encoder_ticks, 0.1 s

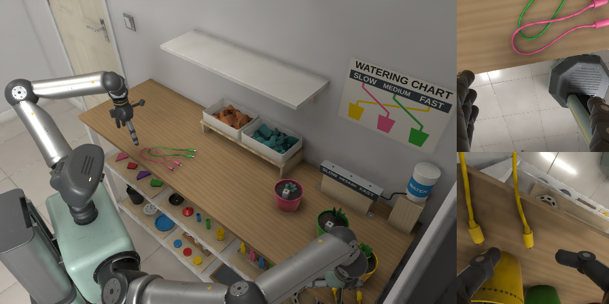R joints 128 49 -133 63 -77 36 -35, 621 -477 56, 16 18 -97, -73 69 1, 61, tips 0 -47 144, 23 102 129, 0 32 132, -23 102 129. L joints 17 144 -6 120 -73 51 -153, 327 453 168, 0 0 -100, 0 -100 0, 126, tips 0 76 145, 23 -74 147, 0 -74 147, -23 -74 147. Torso joints 508. Base. Camera 86 -764 1107, 38 63 -68, 85 -53 -3
3503,2601,529,2763,1171,2460,1650,61,0,-47,144,23,102,129,0,32,132,-23,102,129,2240,3681,1981,3412,1220,2634,305,126,0,76,145,23,-74,147,0,-74,147,-23,-74,147,508,0,0,2048

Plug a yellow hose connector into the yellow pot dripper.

3491,2598,531,2755,1181,2457,1653,45,0,-38,134,23,102,129,0,24,130,-23,102,129,2240,3681,1981,3412,1220,2634,305,126,0,76,145,23,-74,147,0,-74,147,-23,-74,147,508,0,0,2048
